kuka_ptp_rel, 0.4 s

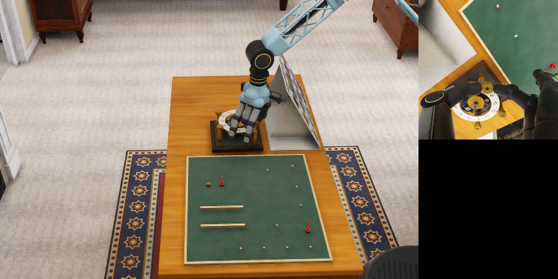R joints 37 54 41 94 -43 49 -43, 762 -109 127, 1 1 -100, 42 91 2, 20, tips 0 -24 158, 30 101 173, 0 19 160, -30 106 171. Torso joints 605. Camera 600 1388 1205, 17 -78 -61, -98 -21 -1

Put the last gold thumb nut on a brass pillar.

PTP_REL {A1 1.08, A2 1.49, A3 0.37, A4 -1.08, A5 -0.99, A6 0.35, A7 -1.33}
GRIP(5.4)
